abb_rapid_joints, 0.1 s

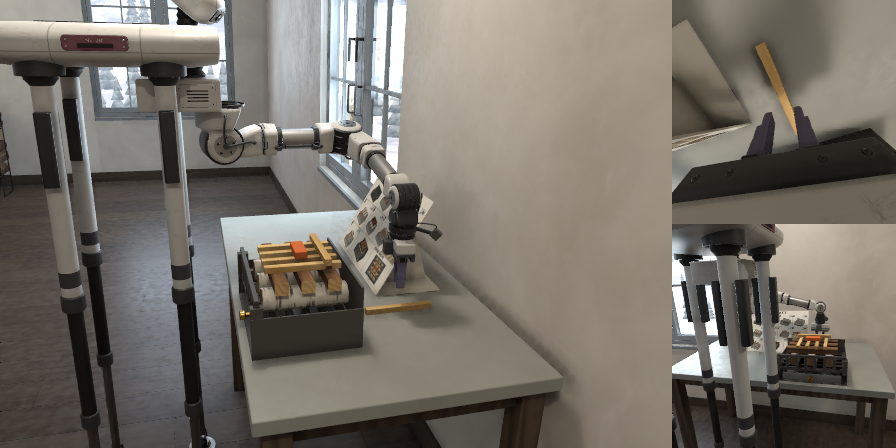R joints -9 92 104 96 90 76 -78, 654 -321 847, -1 1 -100, -16 -99 -1, 28. Torso joints 676. Base. Camera 169 -1500 1424, 24 92 -32, 97 -25 2
MoveAbsJ [-9.3,91.6,104.0,96.3,89.6,76.2,-77.6], vmax, fine, tool0;
g_MoveTo 27.8;
Set_torso [676.4];
Set_base [0.0,0.0,0.0];

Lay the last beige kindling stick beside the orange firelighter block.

MoveAbsJ [-8.5,88.7,106.4,91.7,92.0,73.5,-83.0], vmax, fine, tool0;
